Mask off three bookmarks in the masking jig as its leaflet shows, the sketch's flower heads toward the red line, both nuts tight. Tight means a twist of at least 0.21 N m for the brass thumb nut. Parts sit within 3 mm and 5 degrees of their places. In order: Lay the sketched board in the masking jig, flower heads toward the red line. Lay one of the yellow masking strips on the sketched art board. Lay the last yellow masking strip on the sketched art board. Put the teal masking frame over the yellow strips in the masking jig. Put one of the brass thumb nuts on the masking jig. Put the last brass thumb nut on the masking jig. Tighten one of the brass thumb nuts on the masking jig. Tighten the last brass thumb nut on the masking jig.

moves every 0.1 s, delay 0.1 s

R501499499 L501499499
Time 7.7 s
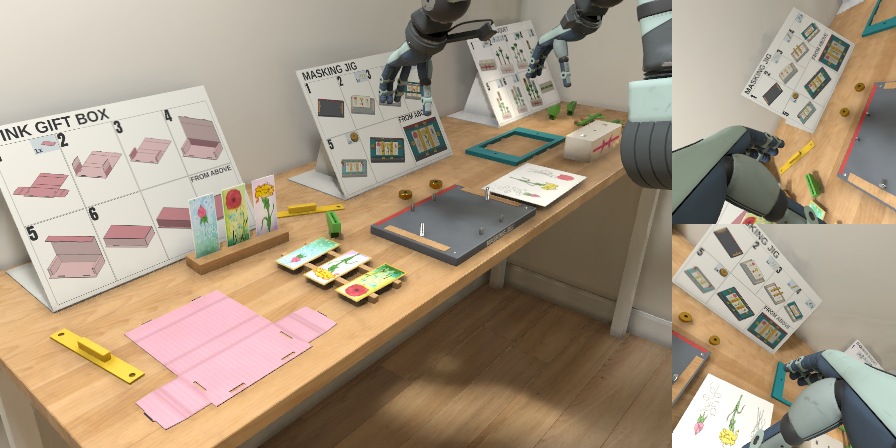C525 R608563560500600500455500589081t513490603i518589604m503589605r489590602e679493508 L532562506500600500545500411081t513510603i518411604m503411605r489410602e592484445

B504500500
B514498499
B527497499
B538496499
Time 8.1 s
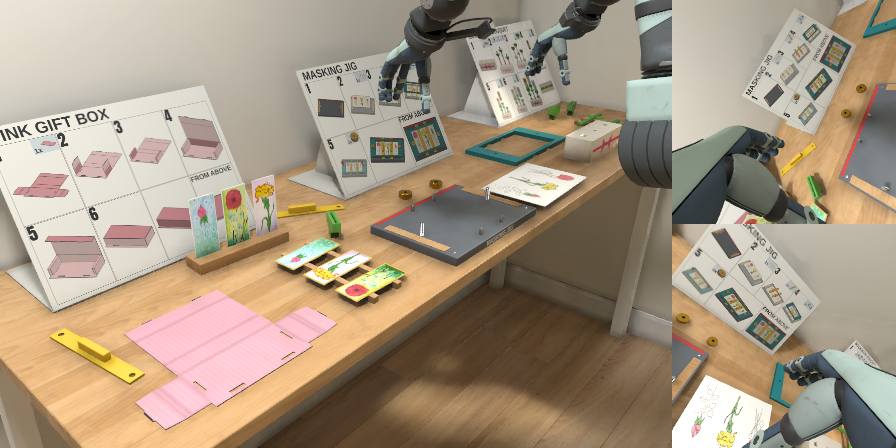C525 R607562562500600501455499589081t513490603i518589604m503589605r489590602e678493510 L531561508500600500545500411081t513510603i518411604m503411605r489410602e591484447

B542495498
B540495498
B532496499
B520498500
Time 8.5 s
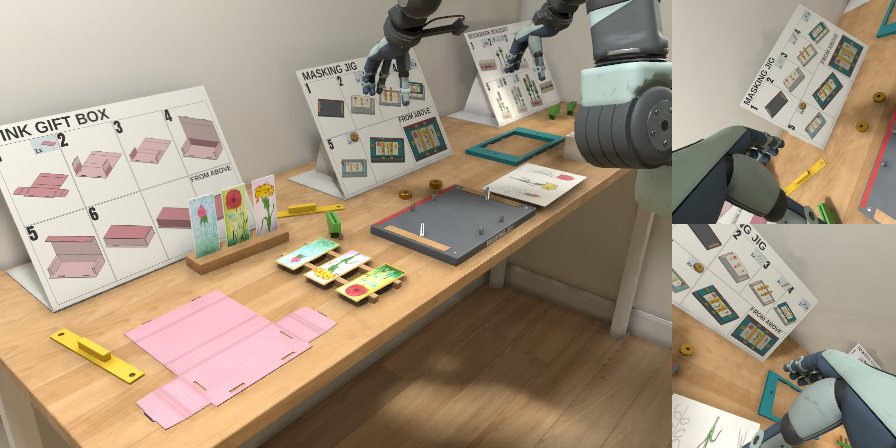C525 R601564581501600499456501590081t513490603i518589604m503589605r489590602e673494526 L525563527501600499544499410081t513510603i518411604m503411605r489410602e586484463

hold
hold
hold
hold
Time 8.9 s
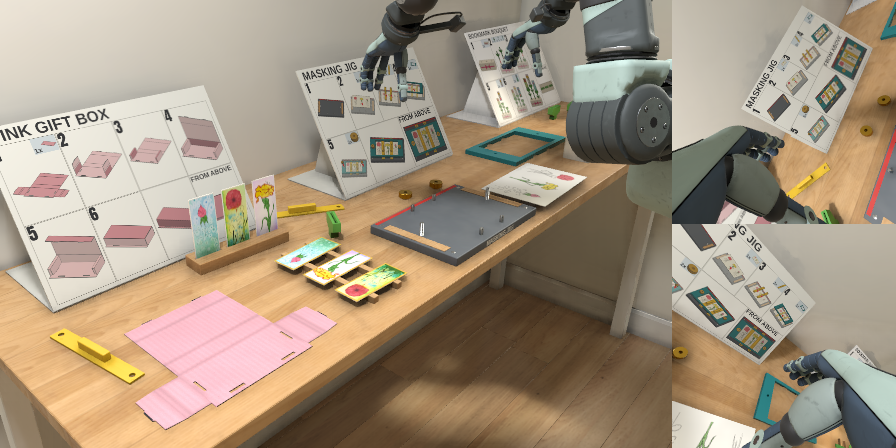C525 R601562581500600500455500590081t513490603i518589604m503589605r489590602e672493530 L525562528500600500544500410081t513510603i518411604m503411605r489410602e585484467

hold
hold
hold
hold
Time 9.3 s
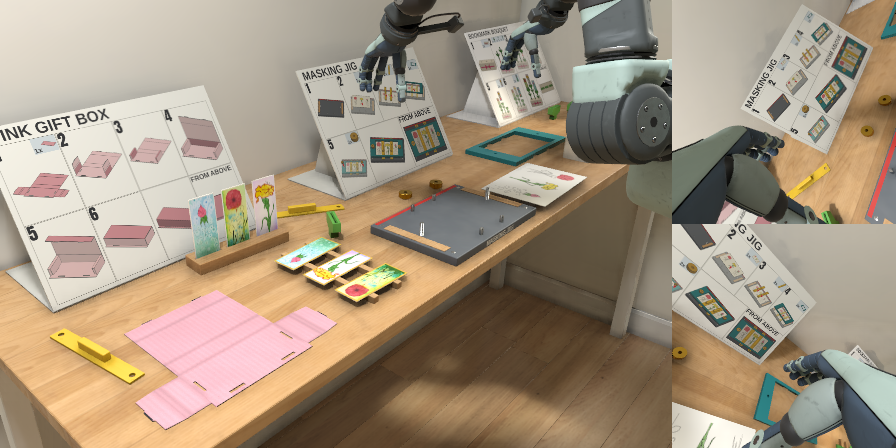C525 R600563583500600500455500590081t513490603i518589604m503589605r489590602e671493530 L524562529500600500544499410081t513510603i518411604m503411605r489410602e584484467

hold
Rr500499500
Ri501500500m501500500r500485501
Ri502500500r501459492
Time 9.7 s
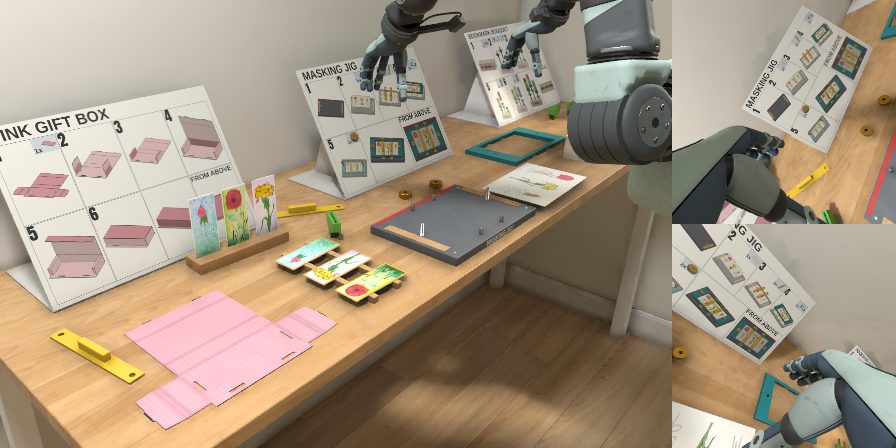C525 R600563582500600500455500590081t513490603i518589604m503589605r489590602e671493530 L525562528500600500544500410081t513510603i518411604m503411605r489410602e584484467

Rm502500500r502447467
Rr502462457 L501499499
R501499499r502484466
hold
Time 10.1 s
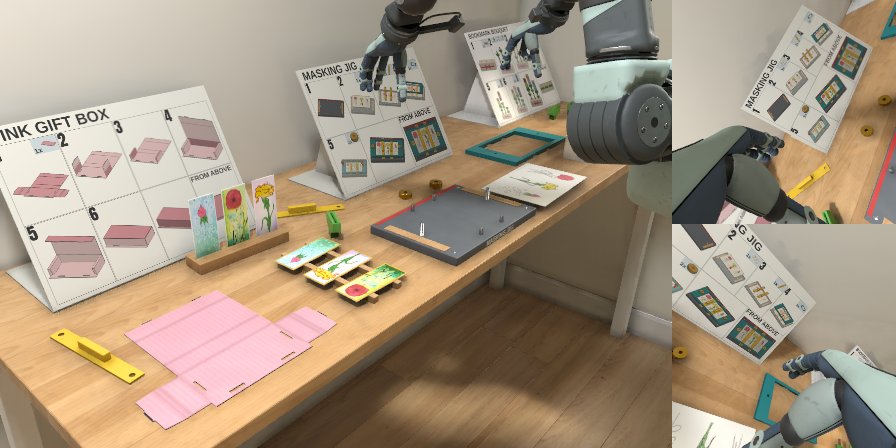C525 R600563582500600500455500590081t513490603i520589604m505589605r491535574e671493530 L524562529500600500544500410081t513510603i518411604m503411605r489410602e584484467

Rr500499494
Rr500501496
Lr500501500
Rr500501498 Li501500500r500515501
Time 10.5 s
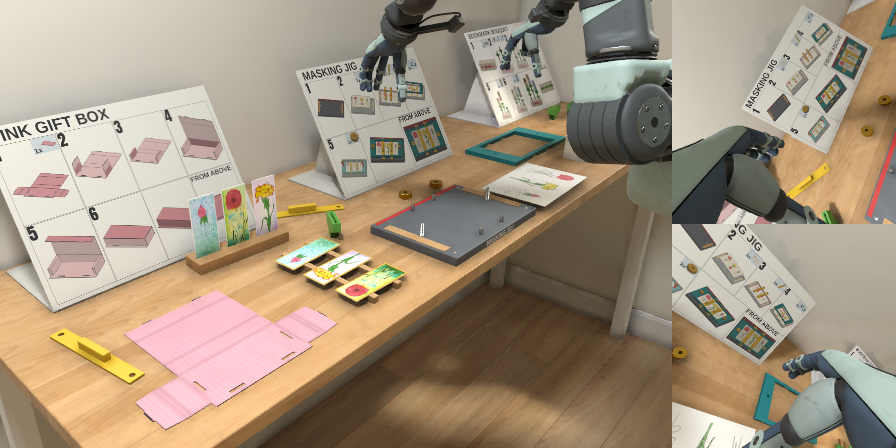C525 R600563582500600500455500590081t513489603i520589604m505589605r492533557e671493530 L524562529500600500544500410081t513510603i518411604m503411605r489410602e584484467

Li502500500m501500500r500540492
Lm502500500r502553468
Lr502539454
hold
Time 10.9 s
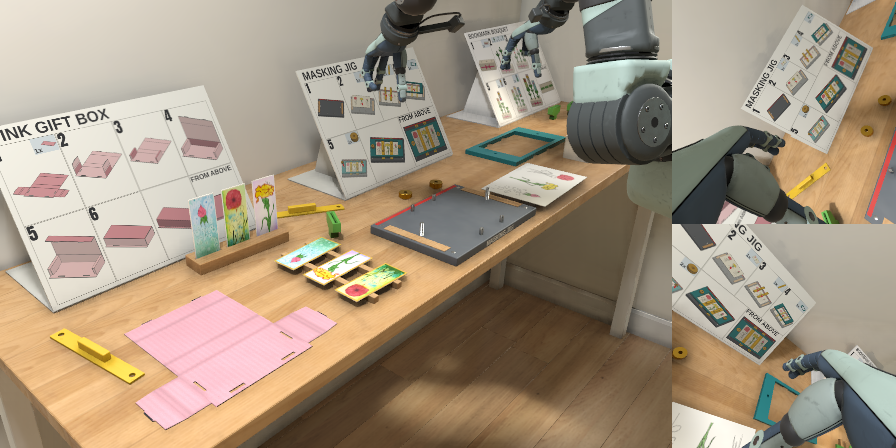C525 R600563582500600500455500590081t513489603i520589604m505589605r492534555e671493530 L524562529500600500544500410081t513510603i520411604m505411605r490460583e584484467

hold
Lr500499495
R502501499499501500500t500501500i500496501m500499500 L503500500t500499500i500504501m500501500
R508508503495506498500t500505501i500493501m500495500 L513507504500503500500t500496501i500507501m500505500
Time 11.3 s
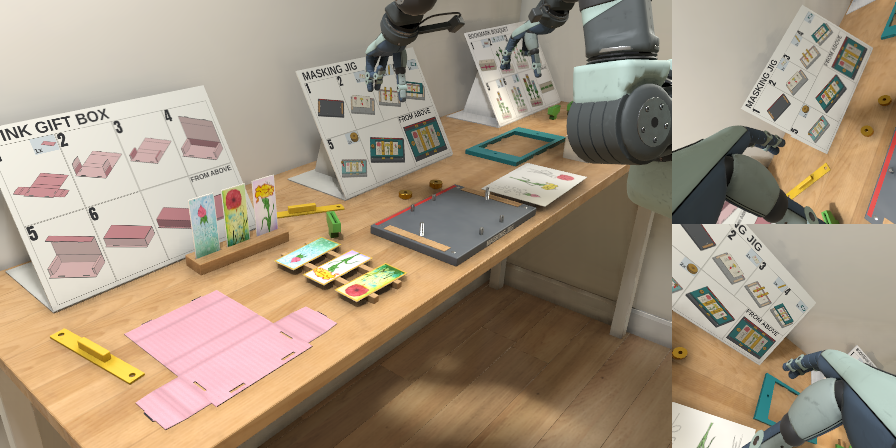C525 R600563582500600500455500590081t513489603i520589604m505589605r492534555e671493530 L524562529500600500544500410081t513511603i520411604m505411605r491467557e584484467

R516518507489512495500t500508501i500490501m500492500 L525515510500507500500t500492501i500510501m500508500
R523528512482518494500t500508501i500490500m500490500 L537523516500510500500t500490501i500510500m500510500
R529534515477523494500t500506500i500496500m500489500 L545528520500512500500t500489500i500511500m500511500
R532536516476525495500t500505500i500496500m500495500 L549530521500513500500t500489500i500511500m500511500
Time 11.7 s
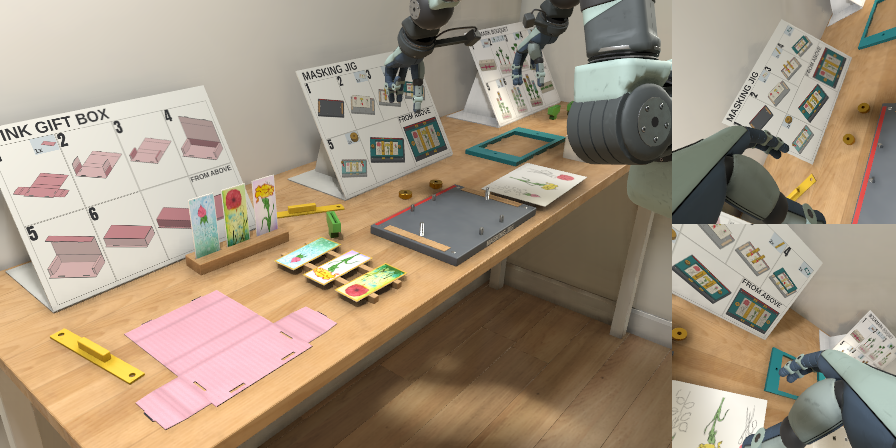C525 R607572585505598480475521595068t513498605i520577605m505580605r492534555e668497534 L536569533500600500535500406067t513501605i520423605m505420605r491466556e587485470

R532536515475525497500t500505500m500496500 L550531520500513500500t500489500i500511500m500511500e509508518
R532536514475524499500i500498500 L549530519500513500500t500489500i500511500m500511500e501507514
R533537514475525502500t500511500i500495500m500494499r500500498 L549531520500513500500t500489500i500511500m500511500e492507512
R534538514475525504500t500501500i500501500m500499500r500499500 L549530520501513500500t500489500i500511500m500511500e488508513
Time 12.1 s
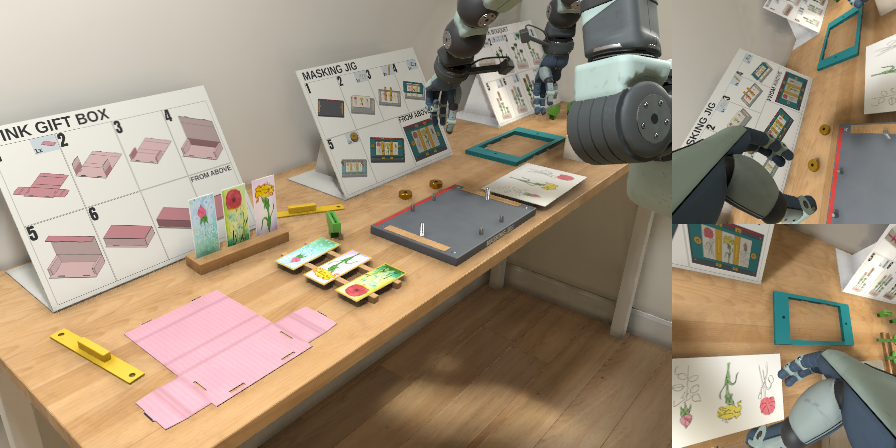C525 R620587591494584446508554584059t513503604i520574605m505575605r492534555e666509545 L556583542500600499516499401040t513488605i520437606m505434605r491466556e591488477

R534539514476525506500t500499500i500501500r500500501 L549530520501513500500t500490500i500511500m500511500e489511518
R534539513477524508500t500497500r500500501 L549530520500513500500t500490500i500506500m500512500e489514522
R534538512478524510500 L549531520500513500500t500490500i500506500m500506500e489518525
R531534510481522511500 L548530520501513500500t500496500i500504500m500505500e489522526
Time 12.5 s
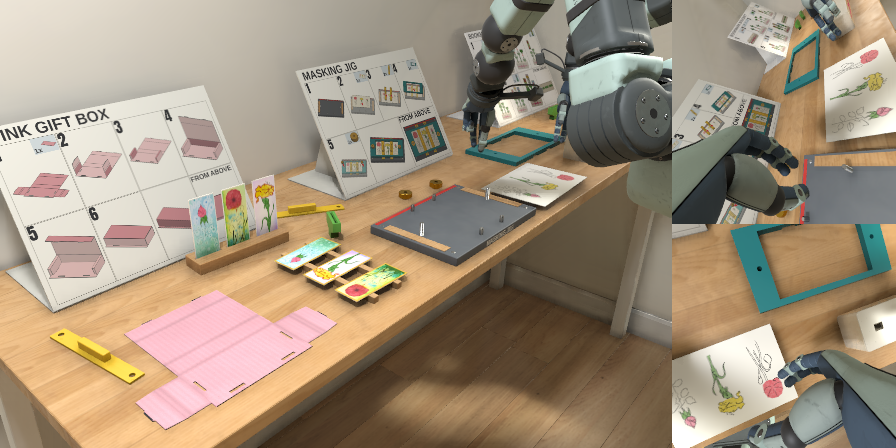C525 R633602596464559428527581553057t513505605i520574606m505574605r492534556e673526557 L576596551500600499498499400016t513476605i520448606m505448606r491466556e587492483

R526529507484519511500 L547529519501513500500t500496500m500504500e494524528
R519521504489514509500 L541526517500511500500t500498499i500503499m500502499e494525526
R513514502493510506500 L532525513500509500500t501490497i499505498m500504498r500500498e495524524
R506507500496505503500 L518522506t500498500i500500499m500501500r501500500e491522518
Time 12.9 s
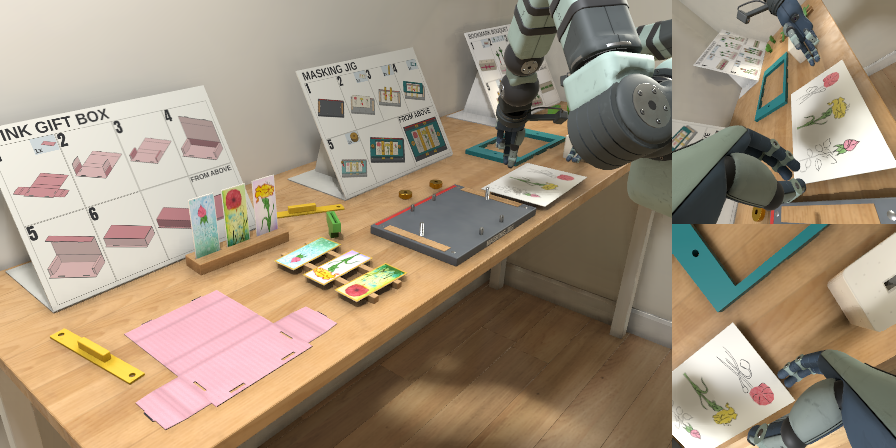C525 R642613600439537430524593528057t513505605i520574606m505574605r492534555e684541562 L595608559499600499480499402006t513471604i520453605m505452605r491466556e584501494

L507518501501502499500t500497499i500501499m500502499e487518513
L500511499t500494498i500503499m500504499r500500498e489512507
Lt501489495i499506498m500506497e495506504
Lt501491497i499504499
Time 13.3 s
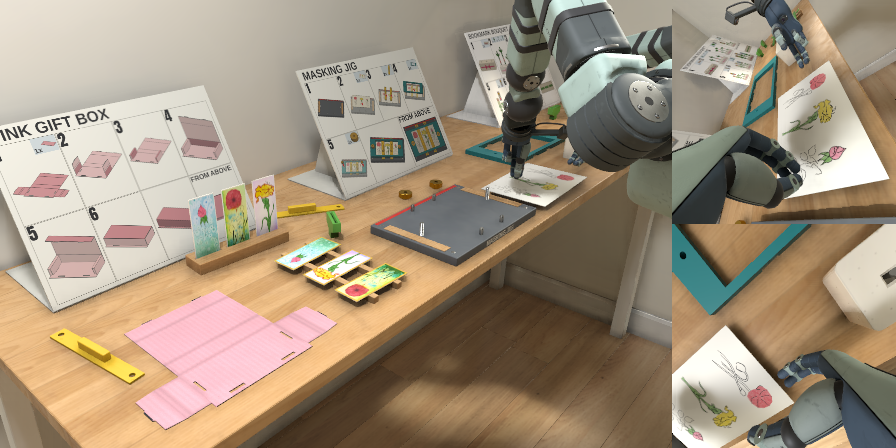C525 R643614600437534431523594525057t513505605i520574606m505574605r492534555e686544563 L598615560500600500477500403000t513465602i519456604m505455604r492466554e580507499

Lt499506503i501496502m500496502r500500502
Lt499506503
hold
R499498497 L499499498i500499500
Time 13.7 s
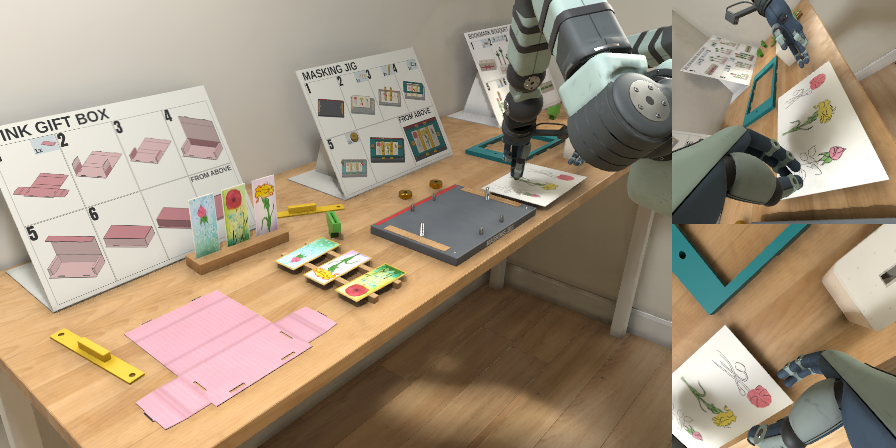C525 R643614600437534431523594525057t513505605i520574606m505574605r492534555e686544563 L598614560500600500477500403002t512468604i520453606m505453605r492466555e580507499

R498498496 L499499497
hold
hold
L499499499
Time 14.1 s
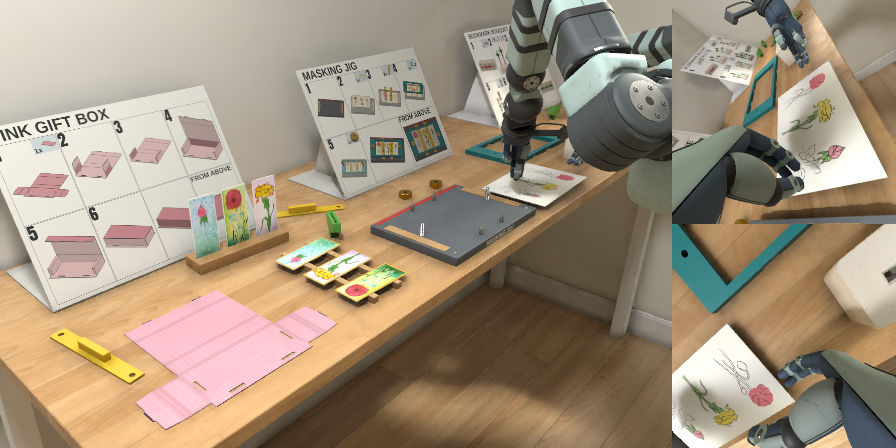C525 R643614600437534431523594525057t513505605i520574606m505574605r492534555e686543563 L598614560500600500477500403004t512469605i520452605m505452605r492466555e580507499

hold
L500501499
R500500499 L501508500
R500501500 L502515501
R500501500 L502519501
R500501500 L501518500
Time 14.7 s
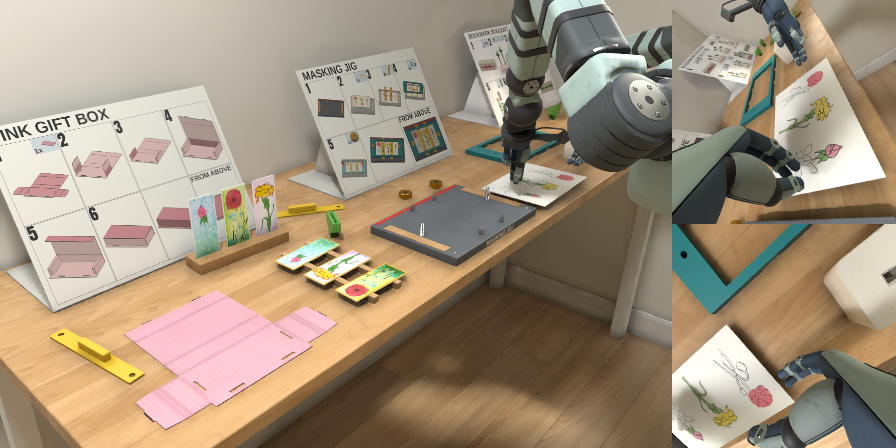C525 R643614600437534431523594525057t513505605i520574606m505574605r492534555e685544563 L598618560500600500477500403004t512469605i520452605m505452605r492466555e580510501

R501501500 L501515499
R501501500 L500511498
R500501500501499500500 L500507498
L500505499
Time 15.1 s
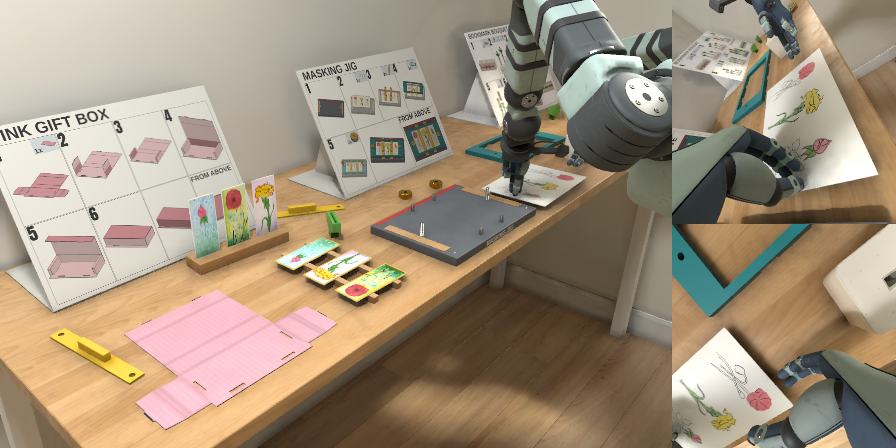C525 R643615601437534431523594525057t513505605i520574606m505574605r492534555e685545563 L599624561500600500477500403004t512469605i520452605m505452605r492466555e580515504

R500501499 L500504499
R500501499 L500504499
R500500499
hold
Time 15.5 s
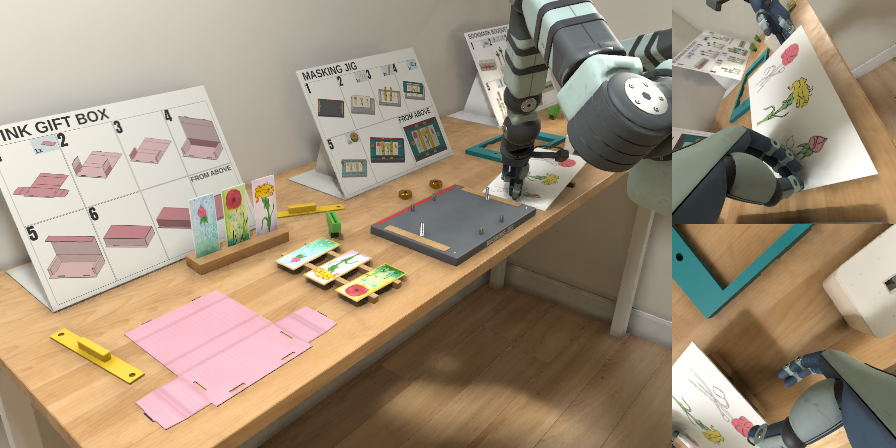C525 R643616601437535430523594526057t513505605i520574606m505574605r492534555e684546563 L599626561500600500477500403003t512469605i520453605m505452605r492466555e580516505

Li500498501
Li500497501
R498500497t500503500i500498500m500497500
R496501494t500505500i500496500m500495500 Li501497501
R493501491499500500500m500495500
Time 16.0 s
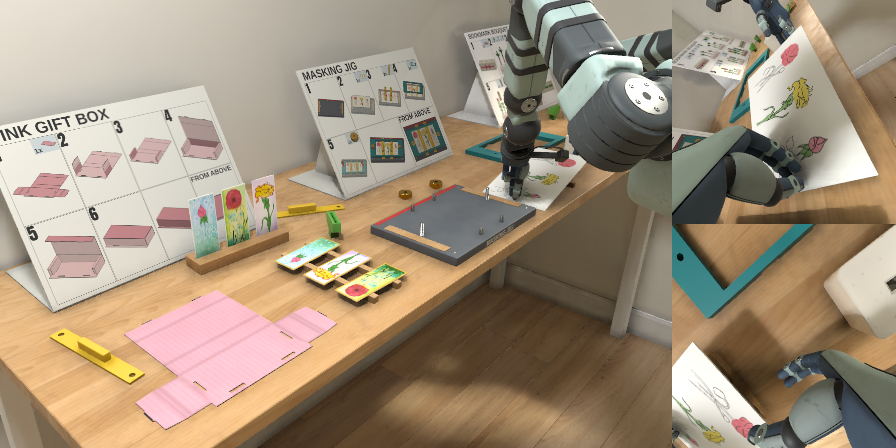C525 R643616601437535430523594526054t513506605i520574606m505573605r492534555e684546563 L599626561500600500477500403003t512469605i519454605m505452605r492466555e580516505

R491501490t500504500i500496500m500496500 Li501496501
R490501489i500499500m500499500
R491500488t500510499i500495500m500495499r500500499
R491499488t500501500i500498500m500499500r499500500
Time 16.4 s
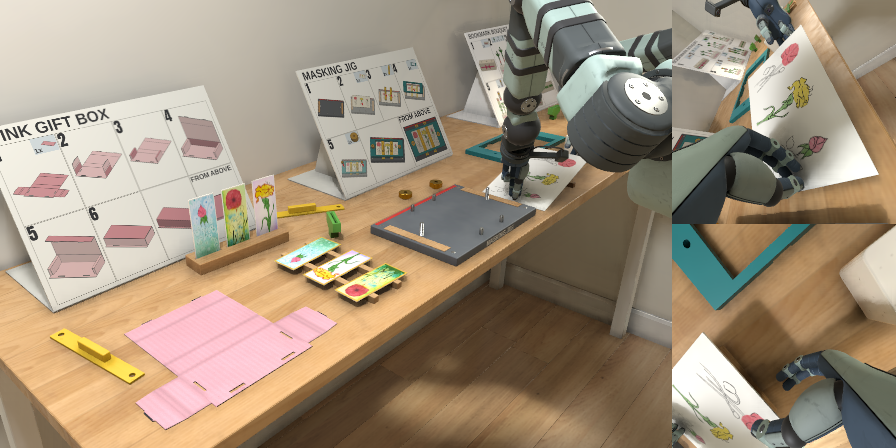C525 R639617597437534430523594525046t513511605i520570606m505568605r492534555e685545563 L599626561500600500477500403003t512469605i520453605m505452605r492466555e580516505

R491499489r500500501 Li501496502
R493499491r500500501
R496499494m500501500 Li501495502
Li501495501
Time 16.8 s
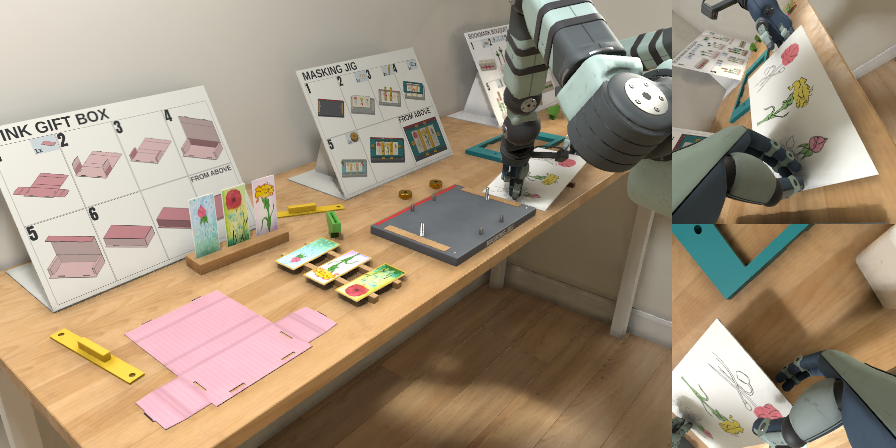C525 R636617594437534430523594525043t513512605i520568606m505567605r492534556e687544563 L599626561500600500477500403003t512469605i520453605m505452605r492466555e580516505

hold
Li501494501
hold
Rt500501500i500499500m500499500
Rt500505500i500496500m500496500
Ri500495500m500495500
Rt500505500i500495500m500495500
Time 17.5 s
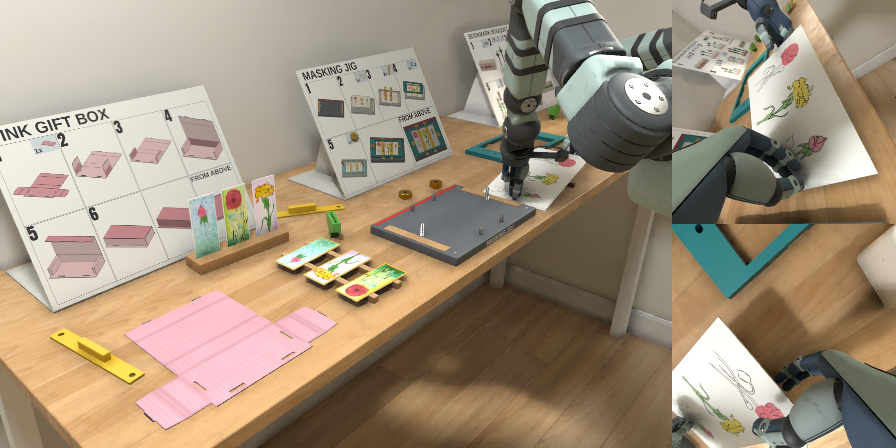C525 R636617594437534430523594525041t513513605i520566606m505566605r492534556e687544563 L599626561500600500477500403004t512469605i520453605m505452605r492466555e580516505

Rt500504500i500495500m500495500
Rt500504500i500494500m500495500 Li501494502
Rt500504500i500494500m500495500
Rt500504500i500494500m500495500
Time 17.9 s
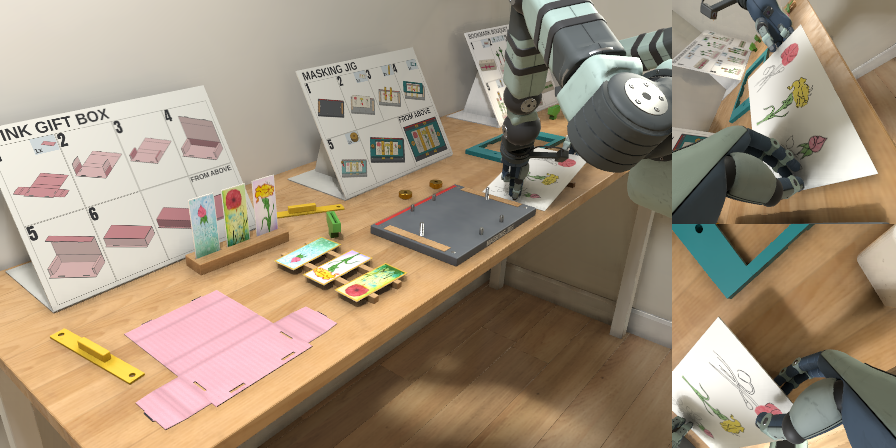C525 R636617594437534430523594525029t513518605i520560606m505560605r492534556e687544563 L599626561500600500477500403004t512469605i520453605m505452605r492466555e580516505

Rt500504500i500494500m500495500
Rt499505500i500494500m500495500
Rt499505500i500494500m500495500
Rt500505500i500494500m500495500
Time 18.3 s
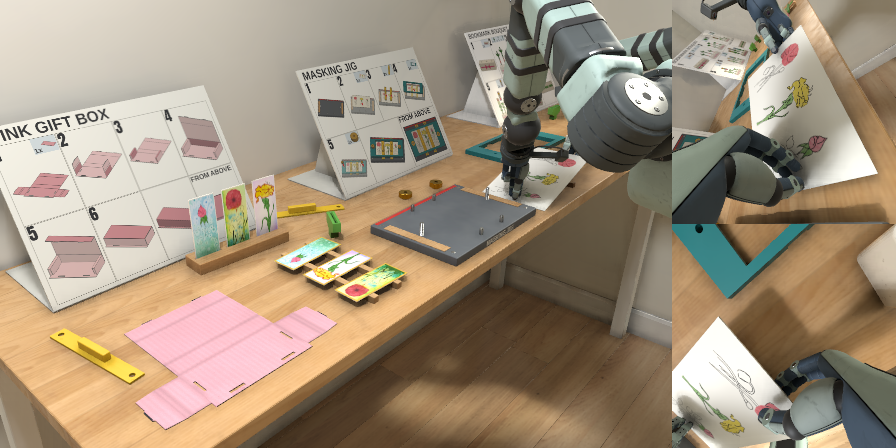C525 R636617594437534430523594525018t513523605i520552606m505554605r492534556e687544563 L599626561500600500477500403004t512469605i520453605m505452605r492466555e580516505

Rt500505500i500494500m500495500
Rt500505500i500493500m500495500
Rt500505500m500495500 Li501493502
Rt500506500i500496499m500495500
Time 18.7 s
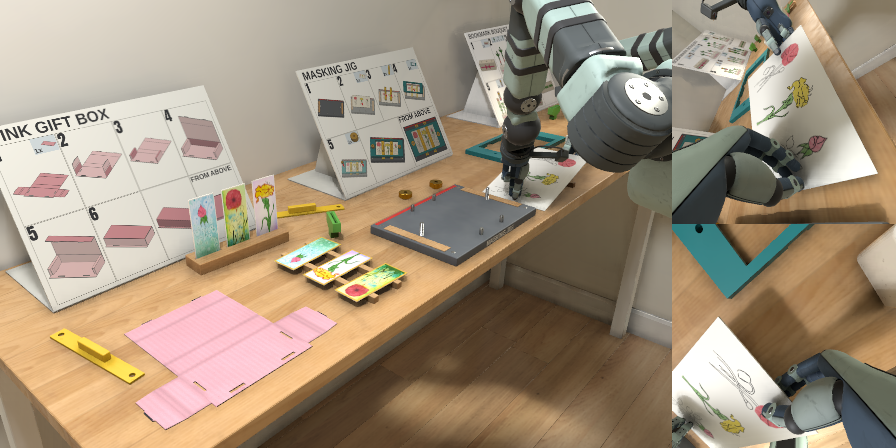C525 R636617594437534430523594525005t513529605i520545606m505548605r492534556e687544563 L599626561500600500477500403004t512469605i520453605m505452605r492466555e580516505

Rt500506500m500495500
Rt500505499i499496499m500498499
Rt502518492i497489496m499493495r500500498
Rt504529484i495483492m499487491
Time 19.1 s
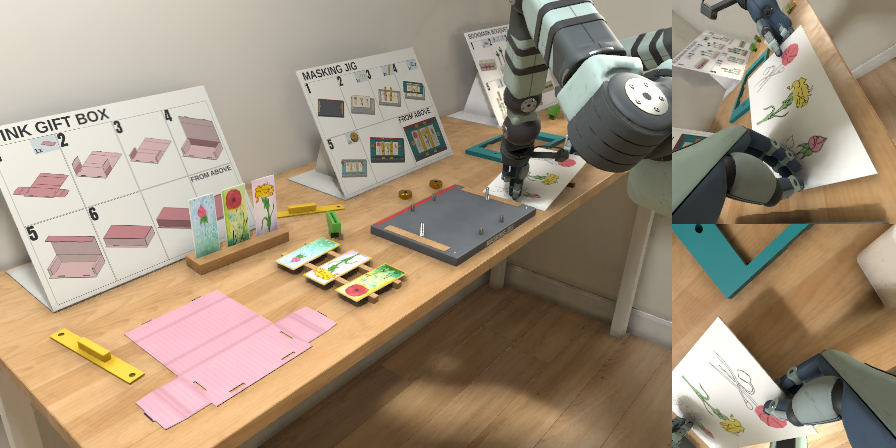C525 R636617594437534430523594525000t513532605i520543606m505543606r492534556e687544563 L599626561500600500477500403004t512469605i520452605m505452605r492466555e580516505

Rt505533479i494481490m498485490r500500497
Rt505532480m499486491
Rt505533481i493480490m499485491r500500498
Rr500500498 Li502494502
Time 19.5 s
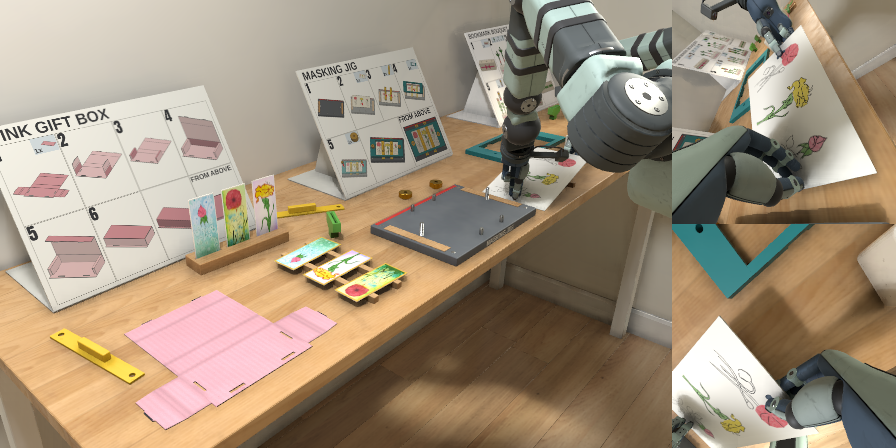C525 R636617594437534430523594525000t513534604i520542606m505542604r492534553e687544563 L599626561500600500477500403004t512469605i520452605m505452605r492466555e580516505

R501500499r500500498
hold
Rt505534479i493482490m498487491r500500498 L500502498
hold
Li501494501
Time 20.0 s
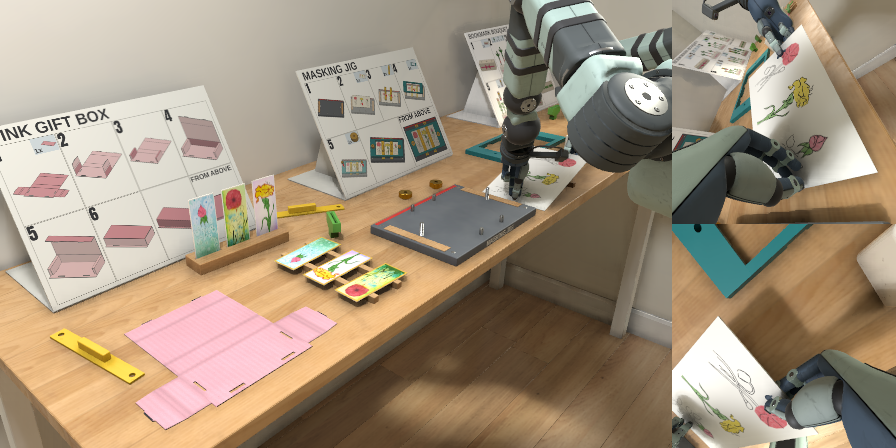C525 R636617594437534430523594525000t513533604i520541605m505541604r492534550e687544563 L599626561500600500477501403004t512469605i520452606m505452605r492466555e580516505

Rt505534480r500501498 L500498499
L500486499
R500497499 L500470499
R500493498499500501500 L500455498i499503499
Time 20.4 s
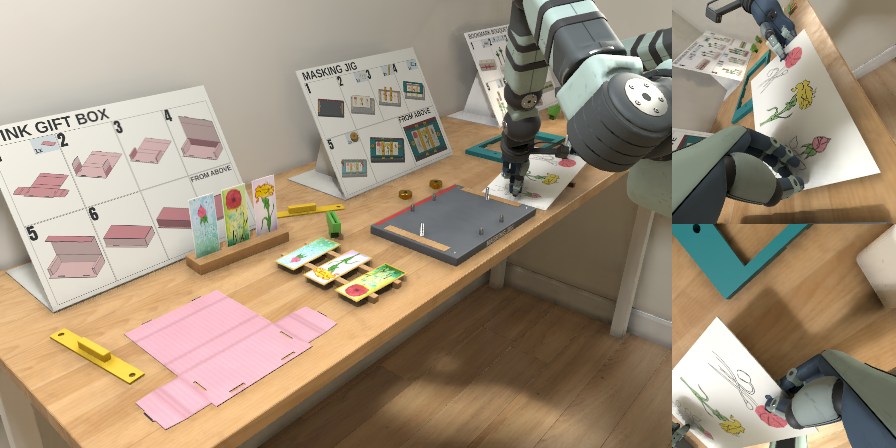C525 R636617594437534430523594525000t513534604i521541605m506542604r492535548e687544563 L599622561500600500477500403007t512469605i521447607m505452605r492466555e580515504

R500488497497500503500i493481490r500501499 L500449498i499505499
R500484498494500506500 L499452498i499505499
R500481499492500508500 L500461498
R500483499492500508500 L500472499
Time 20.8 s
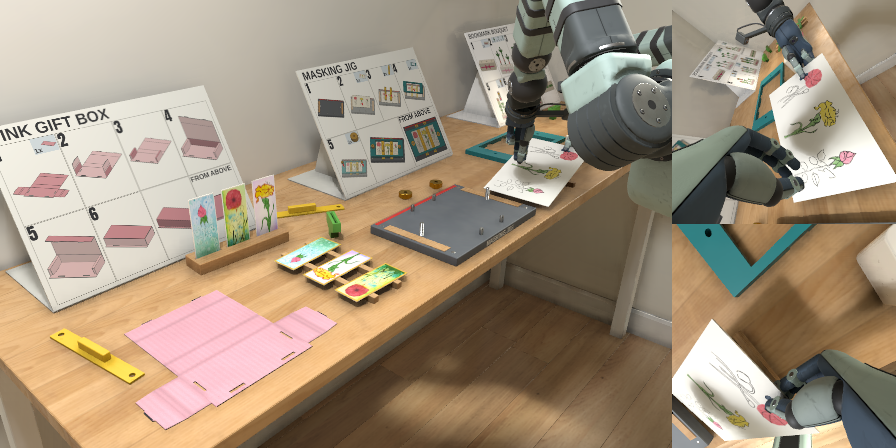C525 R636612594435526428518597519000t513534604i520541605m506542604r492536547e687543563 L599603560500600500477500403004t512469605i520451606m505452605r492466555e581501494

R500486499493500507500 L500482500
R500490498494500505500 L500491499
R500493498496500503500
hold
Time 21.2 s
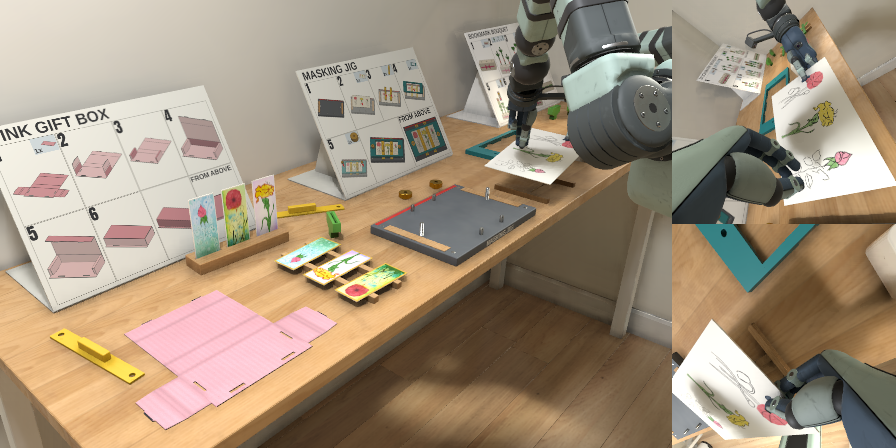C525 R636607594434513426509599510000t513534604i520541605m506542604r492536547e686544563 L599597561500600500477500403004t512469605i520452606m505452605r492466555e582497489

hold
hold
hold
hold
R499499497
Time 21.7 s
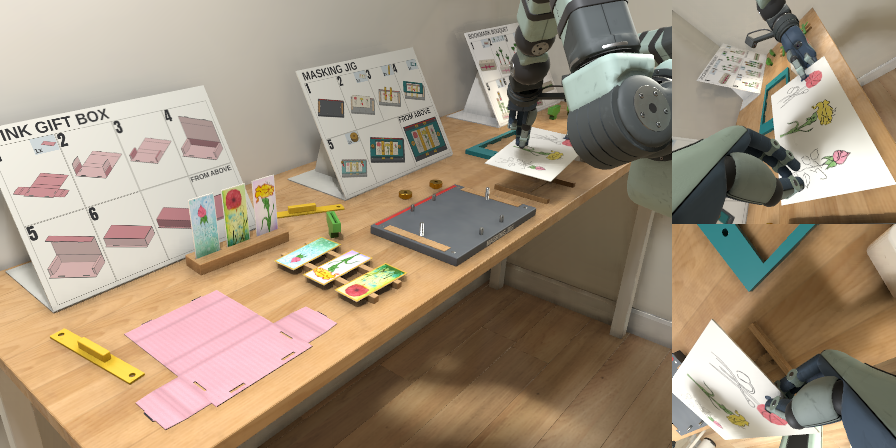C525 R636606594434512426508599509000t513534604i520541605m506542604r492536547e686545563 L599597561500600500477500403004t512469605i520452606m505452605r492466555e582497489

hold
hold
hold
R505496487 L499480499
R511492476m498487493 L499464499
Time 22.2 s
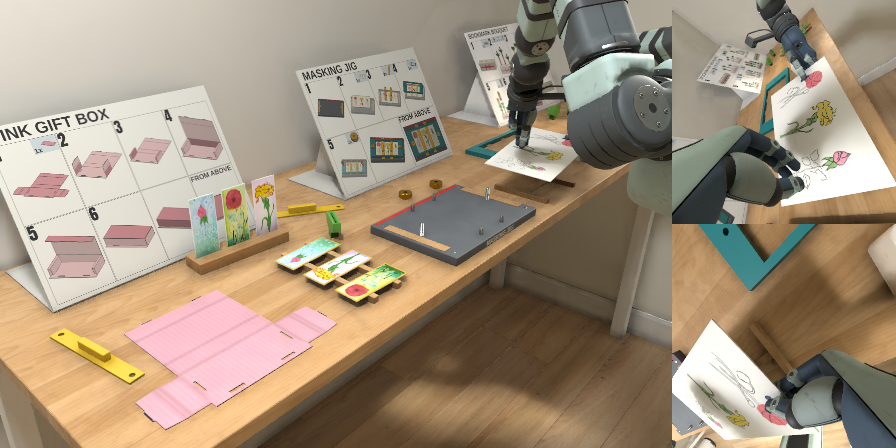C525 R636606594434512426508599509000t513534604i520541605m506542604r492536547e686544563 L599597561500600500477500403004t512469605i520452606m505452605r492466555e582497489

R518487465 L499470497
R521486459 L500488497
R521487458
R519488459 L499500500
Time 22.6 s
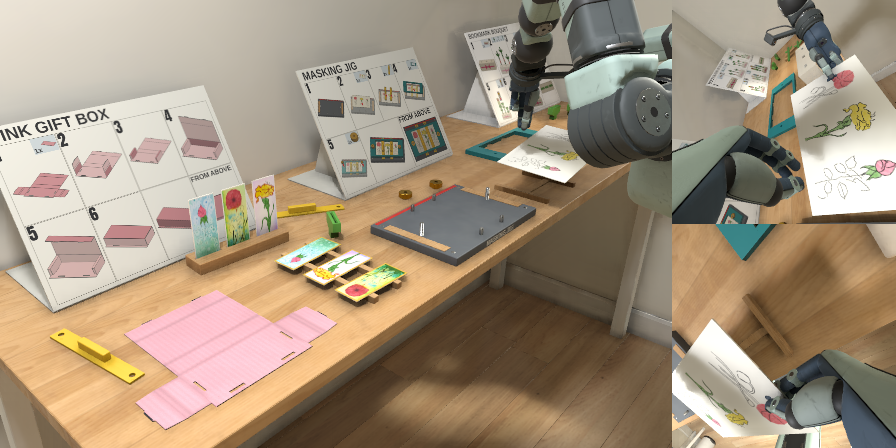C525 R641603583433512426508599509000t513534604i520541605m506542605r492536547e705539560 L599587560500600500477500403004t512469605i520452606m505452605r492466555e582492483

R517488463m498486491e539504484
R515488468
R511491476
R506494484
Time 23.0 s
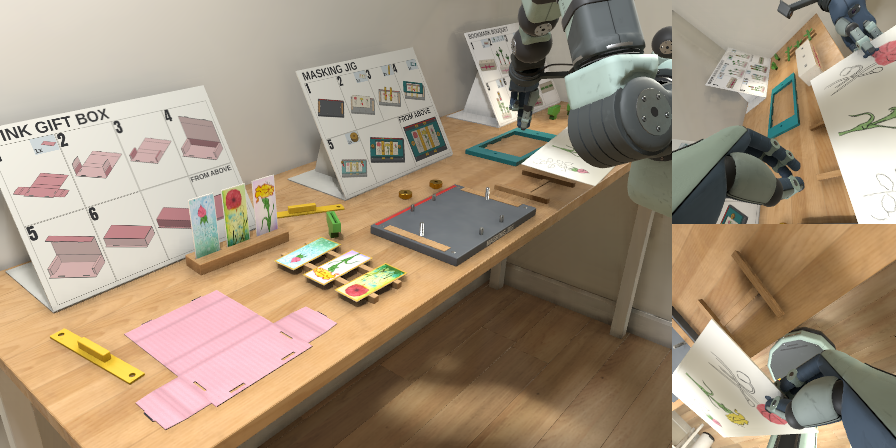C525 R650597566433513427508599509000t513534604i520541605m505542605r492536547e724540553 L599587561500600500477500403004t512469605i520452606m505452605r492466555e582492483

R503497491
hold
hold
hold
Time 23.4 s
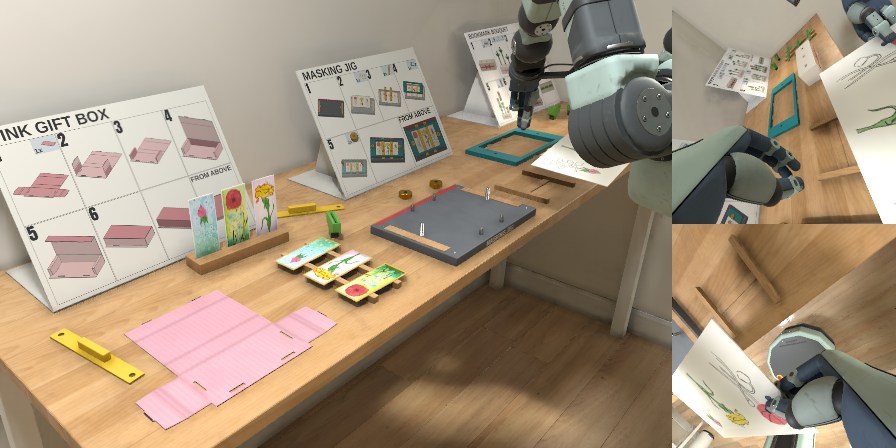C525 R652596562434512426508599509000t513534604i520541605m505542605r492536547e728540550 L599587561500600500477500403004t512469605i520452606m505452605r492466555e582492483

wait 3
L500499499
hold
hold
L500499498
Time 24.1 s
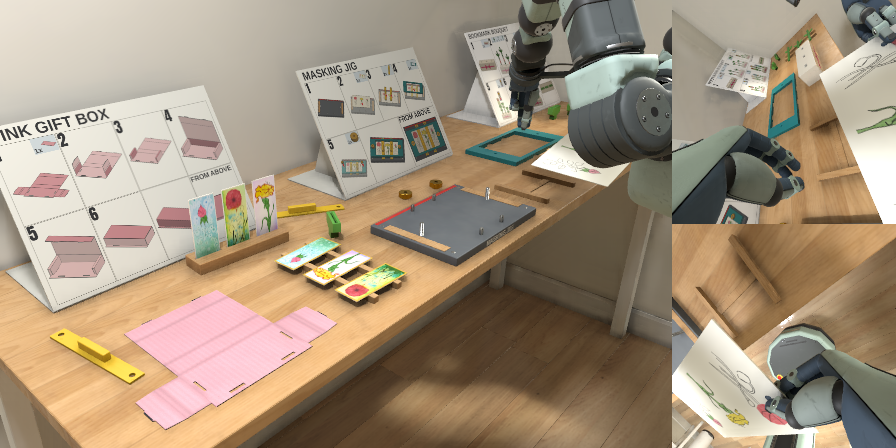C525 R652596562434512426508599509000t513534604i520541605m505542605r492536547e727540550 L599587561500600500477500403004t512469605i520452606m505452605r492466555e582492483

hold
B500502501
B502508504
B504518508
B506528513
B507537518
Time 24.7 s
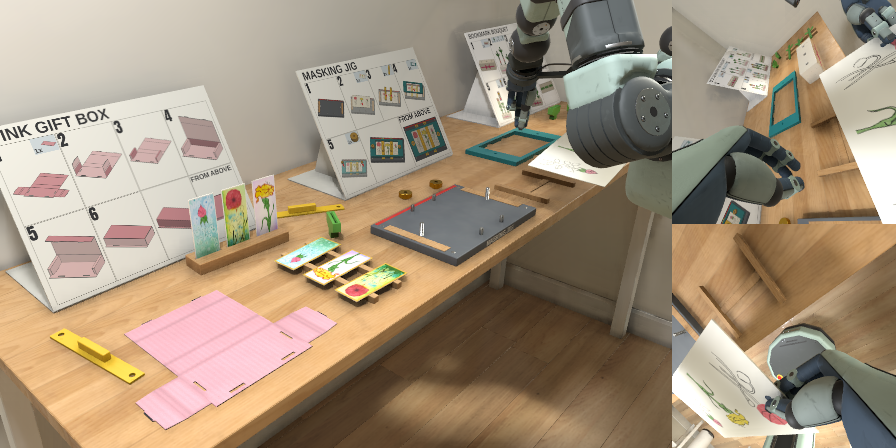C525 R648596562434512426508599509000t513534604i520541605m505542605r492536547e723540550 L595586559500600500478500402004t512469605i520452606m505452605r492466555e578492482

B508545522
B509552525
Rt506534480i493480489 B511558528
B512564531
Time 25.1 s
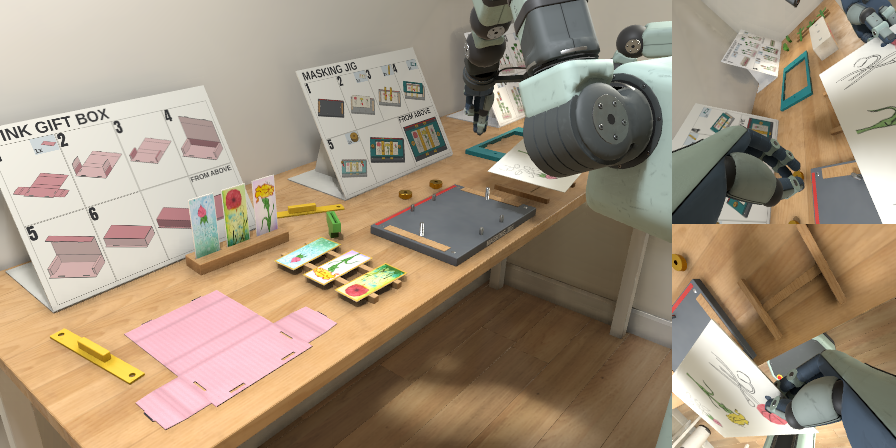C525 R623596556439512422508599510000t513534604i520541605m505542605r492536547e699540550 L570587551500600500484500401004t512469605i520452606m505452605r492466555e559492472

B512567532
B512570533
B512571534
R501499498 B513571534
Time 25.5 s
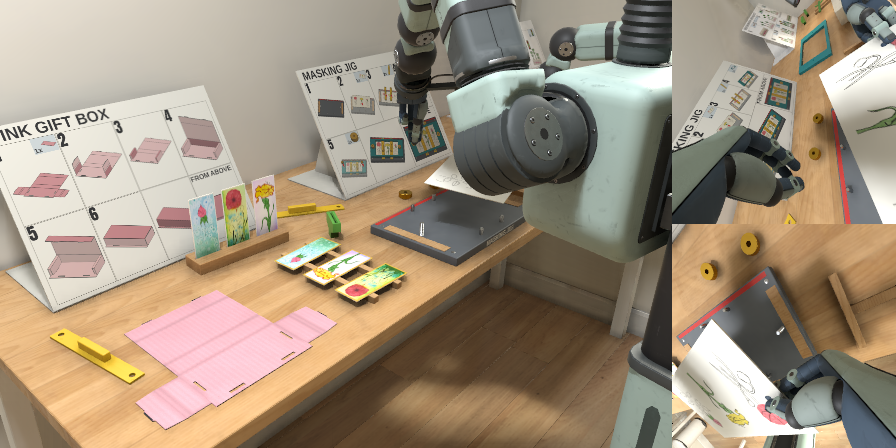C525 R586596545447512416507599510000t513534604i520541605m505542605r492536547e663540546 L534587535500600500494500400004t512469605i520452606m505452605r492466555e531492456

B512569534
B512566532
B511561530
B510556527
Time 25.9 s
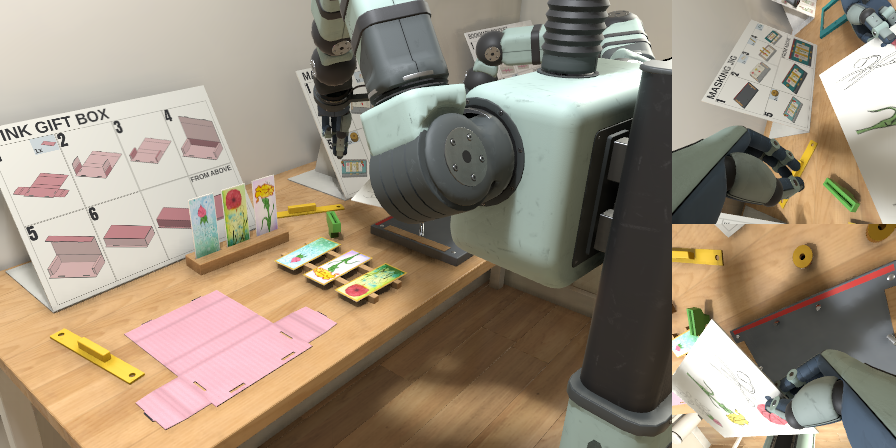C525 R549596530455512412506599511000t513534604i520541605m505542605r492536547e626540538 L498587514500600500503500400004t512469605i520452606m505452605r492466555e503492435

B509549524
B508542520
B507533516
B505524511
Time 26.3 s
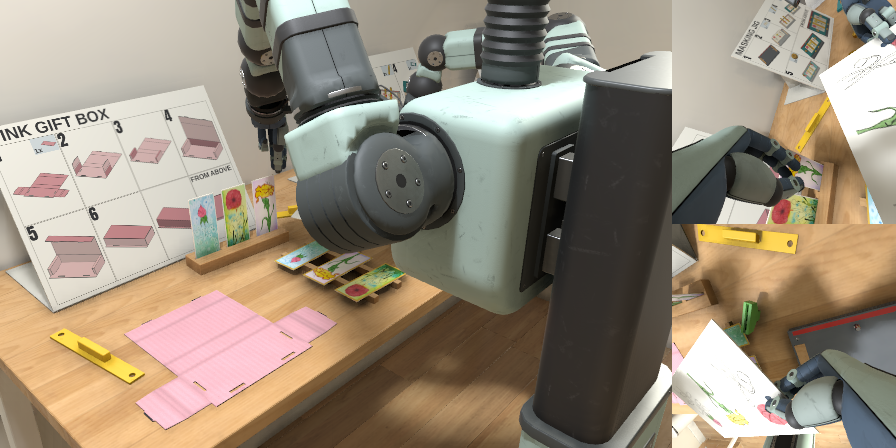C525 R523596516461513409505599512000t513534604i520541605m505542605r492536547e599540530 L474586497500600500510500401004t512469605i520452606m505452605r492466555e484492419

B503514507
hold
hold
hold
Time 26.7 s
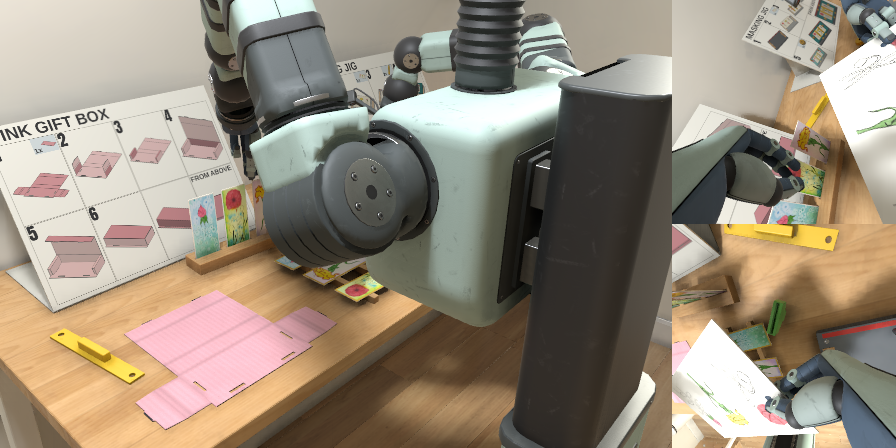C525 R515596511464513408505599512000t513534604i520541605m505542605r492536547e590540527 L465587491500600500513500401004t512469605i520452606m505452605r492466555e477492413

hold
hold
hold
hold
